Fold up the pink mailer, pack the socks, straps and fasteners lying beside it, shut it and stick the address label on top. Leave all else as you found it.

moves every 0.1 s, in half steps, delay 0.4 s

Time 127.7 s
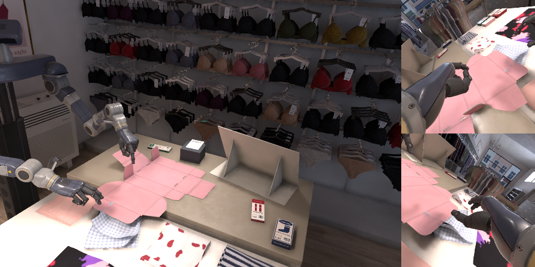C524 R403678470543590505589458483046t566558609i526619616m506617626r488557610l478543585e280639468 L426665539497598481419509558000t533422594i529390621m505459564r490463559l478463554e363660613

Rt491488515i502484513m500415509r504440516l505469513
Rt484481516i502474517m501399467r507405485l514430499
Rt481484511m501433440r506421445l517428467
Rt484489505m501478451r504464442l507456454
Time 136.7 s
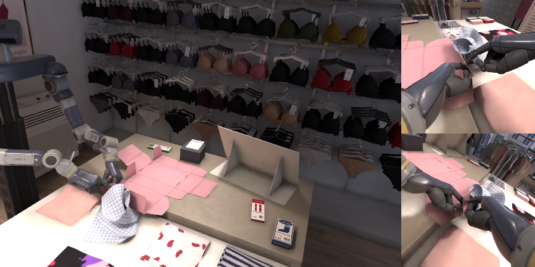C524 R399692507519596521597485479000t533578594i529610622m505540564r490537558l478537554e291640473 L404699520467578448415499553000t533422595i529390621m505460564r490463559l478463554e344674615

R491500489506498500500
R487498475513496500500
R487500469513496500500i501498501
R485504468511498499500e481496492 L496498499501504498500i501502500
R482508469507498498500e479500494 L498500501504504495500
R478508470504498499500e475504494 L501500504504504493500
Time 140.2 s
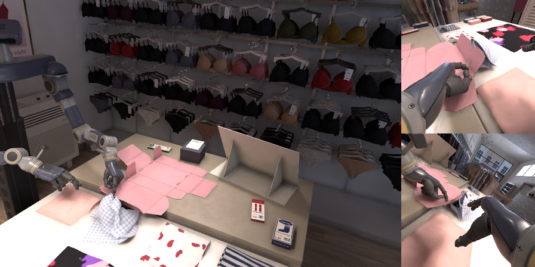C524 R373682496545589503586457473096t516491624i524603625m506603625r490540565l479539559e253662483 L405700521473585454418504557000t533422595i529390621m505460564r490463559l478463554e345674615

R526492491505502506500
R549488482510506509500t500503501i500498500m500497500
R573484472515508513500m500497500
R588482464518508516500t500505501i500500499m500495500e608436455
R600478461519508518500t500508502i500503499m500498501l500500499e615424464
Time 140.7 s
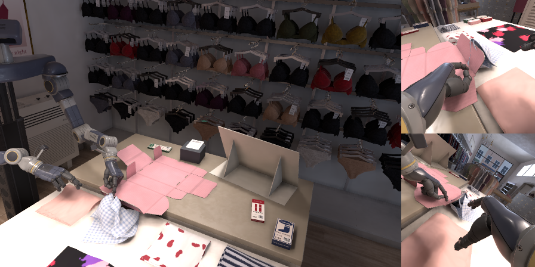C524 R374682496545589504586458472096t515488623i524604625m506606625r490540566l479539560e254662483 L405700521473585454418504557000t533422595i529390621m505460564r490463559l478463554e345674615

R604474461519510518500t500501500i500506498m500499500e620426484
R602474466520510517500t500502500i500502499m500496500e616430502
R592482473517510513500t500502500i501501499
R572500484512508510500t500503500i501501499m500496500
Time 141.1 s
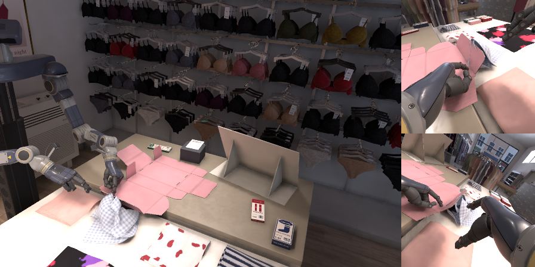C524 R389679491536593511589470464093t515492624i523598627m506602625r490540566l479539560e272652475 L406700521473585454418504557000t533422595i529390621m505460564r490463559l478463554e345674615

R552520495508504507500i501504498
R529532500i500504498
R515538505i500507498
R508540509t500505501i500505499m500497500
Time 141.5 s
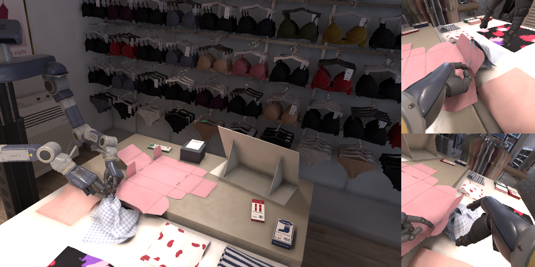C524 R410675484524594523589488455086t515496625i523596627m506598625r490540566l479539559e297638474 L406700521473585454418504557000t533422595i529390621m505460564r490463559l478463554e345674615

R507538511t500500499i500504498m501500500
R507538511m500501500
R506532508t500497499i500499499
R504518507
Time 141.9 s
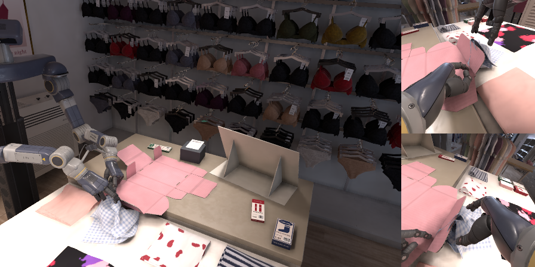C524 R419681484521594527588493454083t515498625i523596627m506596625r490540566l479539559e306637480 L406700521473585454418504557000t533422595i529390621m505460564r490463559l478463554e345674615

Ri500497500
R498498501
Rt500504501m500498500
Rt500507500i500496500m500495500
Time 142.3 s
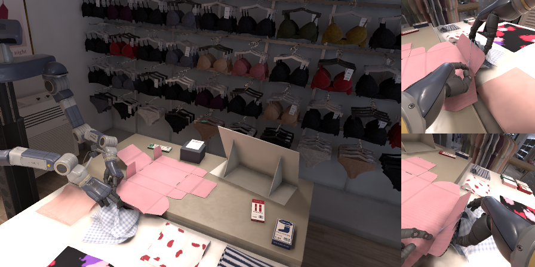C524 R421689486521594526588493454084t515498624i523599625m506596625r490540566l479539559e308640484 L406700521473585454418504557000t533422595i529390621m505460564r490463559l478463554e345674615

Ri500496500
Rt500504500i500496500m500495500
Rt500505500i500496500m500495500
Rt500506500i500496500m500495500
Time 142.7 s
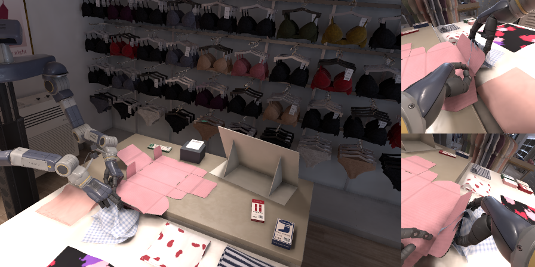C524 R421690486521594526588493453081t515499624i523595626m506595625r490540566l479539559e308640484 L405700521473585454418504557000t533422595i529390621m505460564r490463559l478463554e345674615

Ri500496500m500495500
Rt500505500i500495500m500495500
Rt500505500m500495500
Rt500505500i500495500m500495500
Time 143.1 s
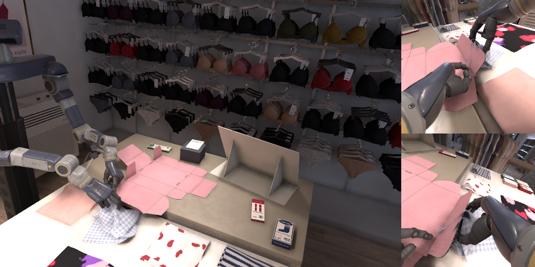C524 R421690486521594526588493453069t515506624i523590625m506589625r490540566l479539559e308640484 L406700521473585454418504557000t533422595i529390621m505460564r490463559l478463554e345674615

Rt500504500i500495500m500495500
Rt500504500i500495500m500495500
Rt500504500i500495500m500495500
Rt500504500i501495500m500494500
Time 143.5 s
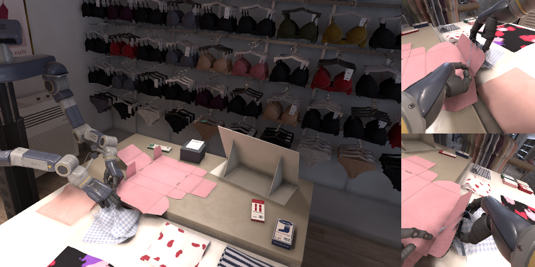C524 R421690486521594526588493453059t515511624i523584625m506584626r490540566l479539559e308640484 L406700521473585454418504557000t533422595i529390621m505460564r490463559l478463554e345674615

Rt500504500i501495500m500494500
Rt500504500i500495500m500494500
Rt500504500i500495500m500494500
Rt500504500i500494500m500494500
